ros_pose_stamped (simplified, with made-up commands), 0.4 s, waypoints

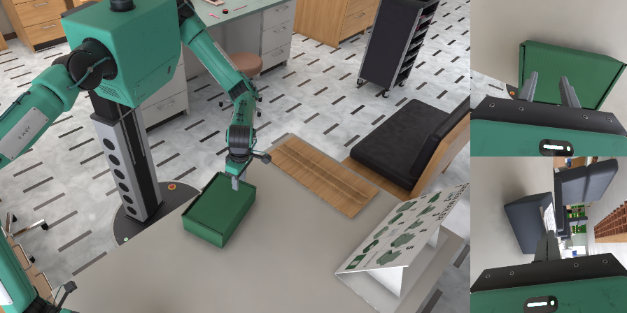R 439 -692 73, 94 27 -19, 19 5 98, 0. L 528 -105 144, 0 0 -100, -3 -100 0, 40. Base. Camera 873 -799 1014, -33 64 -69, 88 47 1
right_pose: {position: {x: 0.4387, y: -0.6920, z: 0.0734}, orientation: {x: 0.464, y: 0.618, z: 0.507, w: 0.382}}
right_gripper: {position: 0.0000}
left_pose: {position: {x: 0.5277, y: -0.1051, z: 0.1438}, orientation: {x: 1.000, y: -0.015, z: 0.001, w: 0.001}}
left_gripper: {position: 0.0395}
base: {forward: 0.0000, left: 0.0000, turn_left: 0.000}

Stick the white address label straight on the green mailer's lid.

right_pose: {position: {x: 0.4290, y: -0.6906, z: 0.1325}, orientation: {x: 0.468, y: 0.621, z: 0.503, w: 0.378}}
left_pose: {position: {x: 0.5278, y: -0.1054, z: 0.1440}, orientation: {x: 1.000, y: -0.015, z: 0.001, w: 0.001}}
base: {forward: 0.0001, left: 0.0001, turn_left: 0.000}
